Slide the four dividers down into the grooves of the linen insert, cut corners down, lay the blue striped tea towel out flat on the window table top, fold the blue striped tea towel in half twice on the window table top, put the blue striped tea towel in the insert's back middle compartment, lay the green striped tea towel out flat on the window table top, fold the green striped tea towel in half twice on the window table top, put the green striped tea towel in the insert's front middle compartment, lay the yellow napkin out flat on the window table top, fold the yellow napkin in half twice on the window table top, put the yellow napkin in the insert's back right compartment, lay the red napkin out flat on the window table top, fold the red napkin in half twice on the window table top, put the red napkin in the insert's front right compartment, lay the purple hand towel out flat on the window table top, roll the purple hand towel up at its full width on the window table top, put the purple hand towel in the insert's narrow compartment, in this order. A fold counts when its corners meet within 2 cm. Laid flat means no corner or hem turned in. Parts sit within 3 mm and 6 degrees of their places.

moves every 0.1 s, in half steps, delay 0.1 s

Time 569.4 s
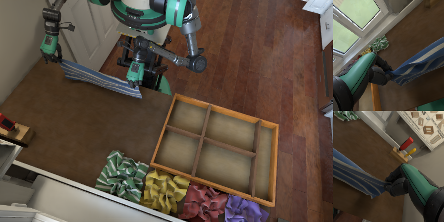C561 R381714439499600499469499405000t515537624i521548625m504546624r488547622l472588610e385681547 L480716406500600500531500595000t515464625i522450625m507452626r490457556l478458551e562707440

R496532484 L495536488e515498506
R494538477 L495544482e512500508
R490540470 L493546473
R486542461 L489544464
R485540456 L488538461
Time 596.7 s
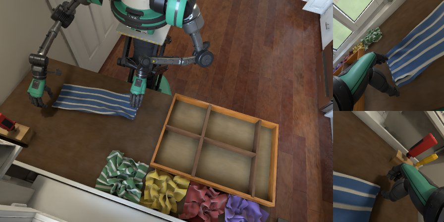C561 R367740393499600499469499405044t515517624i521577626m504576625r488577622l472579610e379694502 L482744406500600498532502595096t515511623i521395624m504394625r488394622l472396602e573707450

L477498500500518500500t500484501i500514501m500512500r500511500l500509505
L471498500500522500500t500494500i500506500m500512500r500511500l501510504
L465498500500526500500m500505500r500509500l501508503
L461498499500530500500t500494500i500505500m500501500r500507500l500505502
L461500499500532500500t500497500i500502500m500502500r500500499
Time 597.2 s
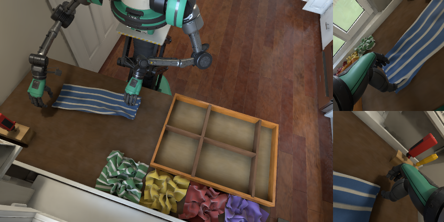C561 R367740393499600499469499405044t515517624i521577626m504576625r488577622l472579610e379694502 L474743406500600498549502587070t515495624i521411625m504409625r488411622l473409608e570707447

L461498499502532501500t500498500m500501500r500502500
L459496499501530502500t500494500i500503500m500504500e484494468
L457494498499530502500t500501500i500501500
L459498499500532500500
L459498499500532500500
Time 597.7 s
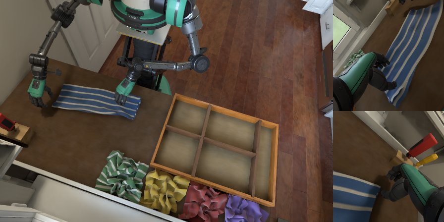C561 R367740393499600499469499405044t515517624i521577626m504576625r488577622l472579610e379694502 L463743405499600498571502570061t515490624i521415625m504413625r488413622l472411609e566706439

L459498499500532500500
L459496499500532500500
L461498499502532501500
L458498501501530502500
L459496499499530502500
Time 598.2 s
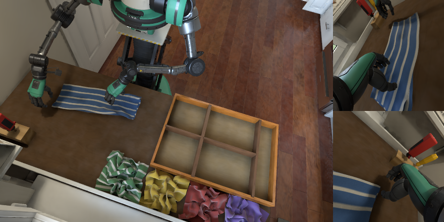C561 R367740393499600499469499405044t515517624i521577626m504576625r488577622l472579610e379694502 L453743405500600499589501546064t515493624i521414625m504413625r488413622l472411609e559705432

L461496499500532500500
L459496499500532500500
L459496499500532500500
L459498499502532501500
L461498499502532501500
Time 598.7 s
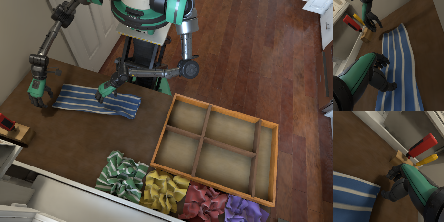C561 R367740393499600499469499405044t515517624i521577626m504576625r488577622l472579610e379694502 L442742405500600499598500519064t515493624i521414625m504413625r488413622l472411609e550702425

L461502499500530500500
L458504501499530502500
L456506500499532502500
L456508500499532502500
L462514502500526500500
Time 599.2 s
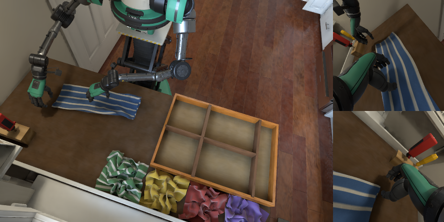C561 R367740393499600499469499405044t515517624i521577626m504576625r488577622l472579610e379694502 L431743405499600500600501491064t515493624i521414625m504413625r488413622l472411609e538699420

L470518504500520500500
L482522503500512500500
L493524502
L501516502
L501506502499500502500
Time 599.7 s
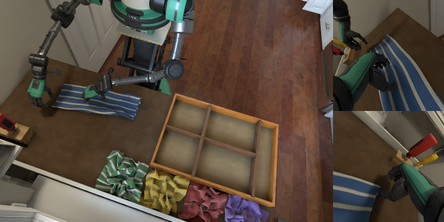C561 R367740393499600499469499405044t515517624i521577626m504576625r488577622l472579610e379694502 L426749406500600500598500478064t515493624i521414625m504413625r488413622l472411609e530698419

L500500500
hold
L501500498
L501508498
L501518496
L502524494
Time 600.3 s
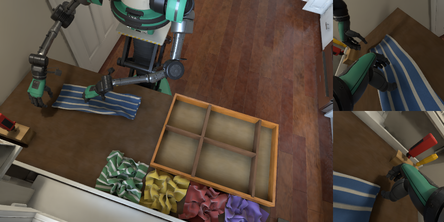C561 R367740393499600499469499405044t515517624i521577626m504576625r488577622l472579610e379694502 L426750405499600500598501478064t515493624i521414625m504413625r488413622l472411609e530698420

L502522494
L501514496
L500504500
hold
hold
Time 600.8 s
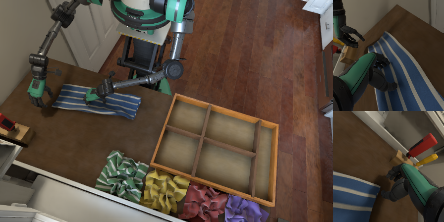C561 R367740393499600499469499405044t515517624i521577626m504576625r488577622l472579610e379694502 L426754405499600500598501478064t515493624i521414625m504413625r488413622l472411609e529699421

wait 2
L500502500
L500506500
L500506500
L500506500
hold
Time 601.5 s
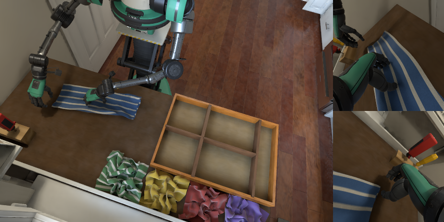C561 R367740394499600499469499405044t515517624i521577626m504576625r488577622l472579610e379694502 L426755404499600500598501478064t515493624i521414625m504414625r488413622l472411609e529699421

hold
Lt499500500
hold
Lt500497500i500503500m500503500r500502500l500501500
L502506501t500495500i500505500m500505500r500504500l500503500
Li500505500r500505500l500503500
Lt500495500i500505500m500505500r500505500l500504500
Lt500495500i500505500m500505500r500505500l500504500
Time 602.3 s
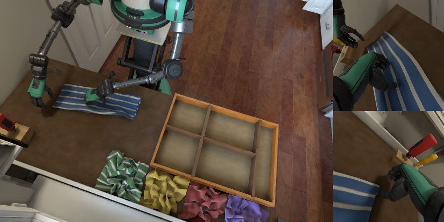C561 R367740394499600499469499405044t515517624i521577626m504576625r488577622l472579610e379694502 L426755405499600500598501478058t515491624i521418625m504418625r488418622l472414609e529699421

Lt500495500i500505500m500505500r500505500l500504500
Lt500495500i500505500m500505500r500505500l500504500
L502508499t500495500i500505500m500505500r500505500l500504500
Lt500495500i500505500m500505500r500506500l500504500
Lt500495500i500505500m500505500r500506500l500504500
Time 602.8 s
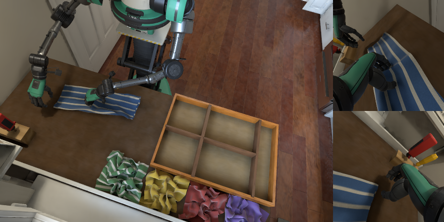C561 R367740394499600499469499405044t515517624i521577626m504576625r488577622l472579610e379694502 L426755405498600500598501478048t515488624i521424625m504425625r488426622l472422609e529699421

L502506501t500495500i500505500m500505500r500506500l500504500
Lt500494500i500505500m500505500r500506500l500504500
Li500505500m500505500r500506500l500504500
Lt501494500i500505500m500505500r500506500l500505500
L502508499t501494500i500505500m500505500r500506500l500505500
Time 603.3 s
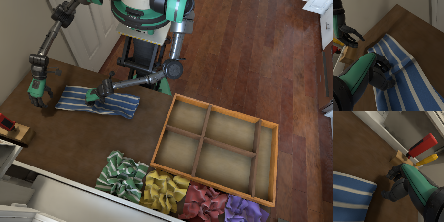C561 R367740394499600499469499405044t515517624i521577626m504576625r488577622l472579610e379694502 L425755405499600500598501478037t514483624i521430625m504432625r488436622l472428609e529699421

Lt501494500i500505500m500505500r500506500l500505500
Lt500494500i500505500m500505500r500506499l500506500
L502508501t500493500i500506500m500505500r500506499l500506500
L502506501t500493500i500506500m500505500r500505500l501506500
Lt500493500i500506500m500505500r500504500l501506500
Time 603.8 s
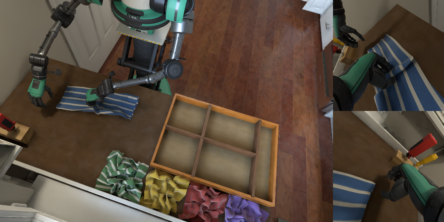C561 R367740394499600499469499405044t515517624i521577626m504576625r488577622l472579610e379694502 L425755405499600500598501478023t515477625i521438626m504439625r488445621l472437610e529699421

Lt500492500i500507500m500505500r500505500l500506500
Lt500492500i500507500m500505500r500505500l500506500
L504508501501500498500t501492499i500508499m500506500r500505500l500506500
Lt501491499i500509498m500506499l500506500
L504508499t500491499i500504499m500507499l500505499
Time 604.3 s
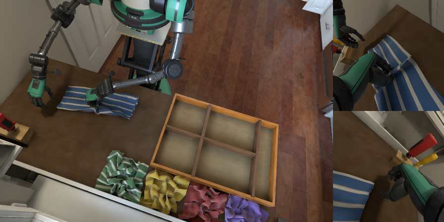C561 R367740394499600499469499405044t515517624i521577626m504576625r488577622l472579610e379694502 L425754405499600500598501478008t515469625i521445627m504447626r488452622l472447610e529699421

Lt500496499i499503499m500504499
Lt501489497i499506498
Lt502479493i499512496m501506497
Lt503469487i498518493m501509495
Lt504465484i498520491m501510495
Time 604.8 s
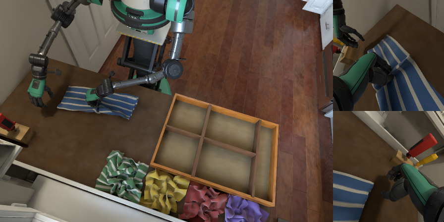C561 R367740394499600499469499405044t515517624i521577626m504576625r488577622l472579610e379694502 L425754405499600500598501478001t516465625i522448626m504449626r488453622l472451609e529699421

L504506501
Lm502511495
L502506499t504466484i497520491
hold
hold
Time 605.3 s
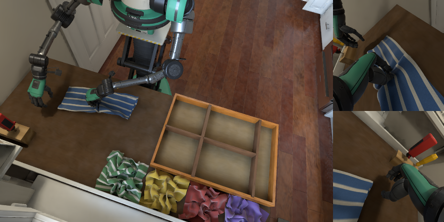C561 R367740394499600499469499405044t515517624i521577626m504576625r488577622l472579610e379694502 L426754405499600500598501478000t516464625i522448626m507450626r488453622l472451609e529699421

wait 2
L502494501
L502486501
L502472499500502500500
L501462498
L498450499500502500500
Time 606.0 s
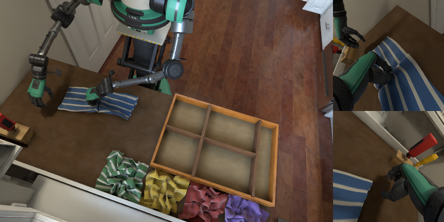C561 R367740393500600499469499405044t515517624i521577626m504576625r488577622l472579610e379694502 L426752405499600500597501478000t517464625i523449626m507450626r488453622l472451609e529699420

L500444500i496521490
L500440500501502498500
L500440500
L499440504502502501500
L499442502500504500500
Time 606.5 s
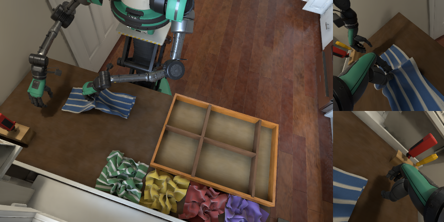C561 R367740393499600499469499405044t515517624i521577626m504576625r488577622l472579610e379694502 L426736405500600500597500476000t517464625i522449626m507450626r488453622l472451609e530694416

L499442502
L498442501501504498500
L499442502
L500442500500504500500
L501442498500504500500
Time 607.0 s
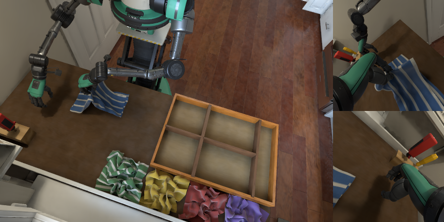C561 R367740393499600499469499405044t515517624i521577626m504576625r488577622l472579610e379694502 L425723405500600500596500473000t517464625i522449626m507450626r488453622l472451609e528691413

L501442498500504500500
L500442500502504501500
L500442500502504501500
L500450500500504500500
L499458498500504500500
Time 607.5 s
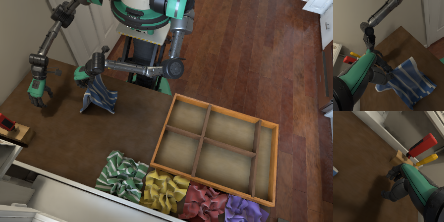C561 R367740393499600499469499405044t515517624i521577626m504576625r488577622l472579610e379694502 L426708405500600501595501470000t517464625i522449626m507450626r488453622l472451609e526685409

L501470498
L501478498
L500488500
hold
hold
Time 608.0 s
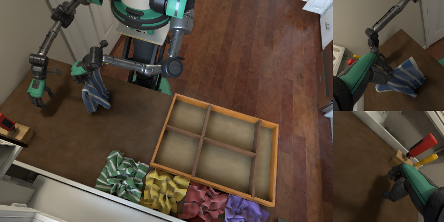C561 R367740393499600499469499405044t515517624i521577626m504576625r488577622l472579610e379694502 L425700404500600501595500468000t517464625i522449626m507450626r488453622l472451609e524682408

hold
hold
hold
hold
hold
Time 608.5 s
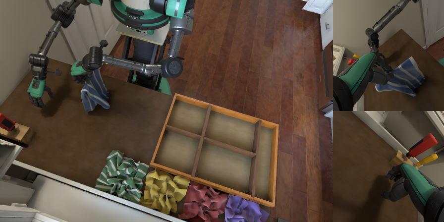C561 R367740393499600499469499405044t515517624i521577626m504576625r488577622l472579610e379694502 L425700404500600501595500468000t517464625i522449626m507450626r488453622l472451609e524682408

hold
hold
hold
hold
hold
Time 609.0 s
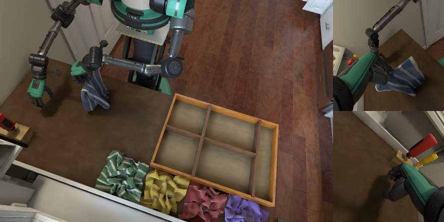C561 R367740393499600499469499405044t515517624i521577626m504576625r488577622l472579610e379694502 L425700404500600501595501468000t517464625i522449626m507450626r488453622l472451609e524682408

hold
hold
hold
hold
hold
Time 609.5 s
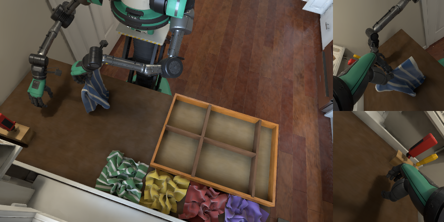C561 R367740393499600499469499405044t515517624i521577626m504576625r488577622l472579610e379694502 L425700404500600501595501468000t517464625i522449626m507450626r488453622l472451609e524682408

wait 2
L502500501
L509502498
L516506496
L527514493
L534518491
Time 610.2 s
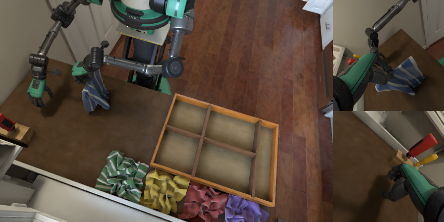C561 R367740393500600499469499405044t515517624i521577626m504576625r488577622l472579610e379694502 L427701404500600501595500468000t517464625i522449626m507450626r488453622l472451609e526683408

L540524491
L542528491
L543532489
L543532487
L541534487
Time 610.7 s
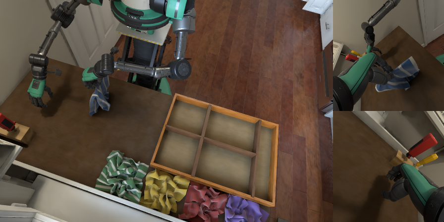C561 R367740393500600499469499405044t515517624i521577626m504576625r488577622l472579610e379694502 L437708401499600501595501468000t517464625i522449626m507450626r488453622l472451609e536687409

L539534486e540506505
L539534486
L539536486
L539536488
L537536488
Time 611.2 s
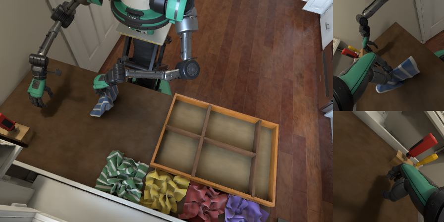C561 R367740393500600499469499405044t515517624i521577626m504576625r488577622l472579610e379694502 L448718397500600501595501468000t517464625i522449626m507450626r488453622l472451609e548690412

L537536486
L539536486
L539536488
L536538489
L538538490
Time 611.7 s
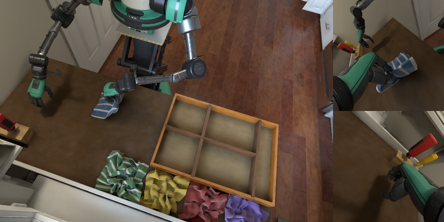C561 R367740393499600499469499405044t515517624i521577626m504576625r488577622l472579610e379694502 L458727394499600501595501468000t517464625i522449626m507450626r488453622l472451609e557692416

L539538488
L541538487
L541536487
L539536486
L537538486
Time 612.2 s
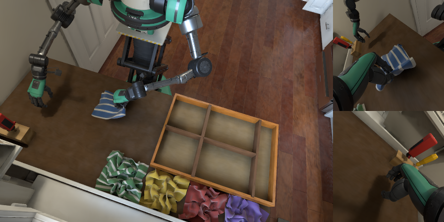C561 R367740393500600499469499405044t515517624i521577626m504576625r488577622l472579610e379694502 L467736391500600501595501468000t517464625i522449626m507450626r488453622l472451609e563692419

L539538488
L541536489
L541534487
L541532487
L537526488
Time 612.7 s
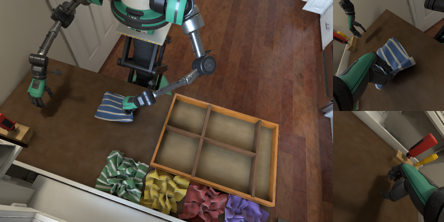C561 R367740393499600499469499405044t515517624i521577626m504576625r488577622l472579610e379694502 L477746388500600501595501468000t517464625i522449626m507450626r488453622l472451609e569693423

L530520488
L523514492
L516512496
L509506498
hold
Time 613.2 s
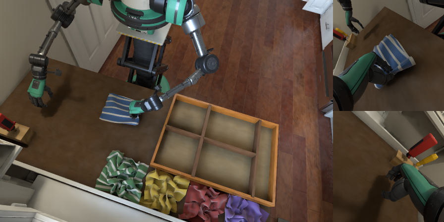C561 R367740393499600499469499405044t515517624i521577626m504576625r488577622l472579610e379694502 L485751385500600501595501468000t517464625i522449626m507450626r488453622l472451609e572692425

hold
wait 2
Ri500501500m500499500
Rt500493501i499508501m500490495r500494498l500499500
Rt500483501i497518501m501477480r501478487l503484497
Rt500477500i495524499m502471462r502467468l506465482
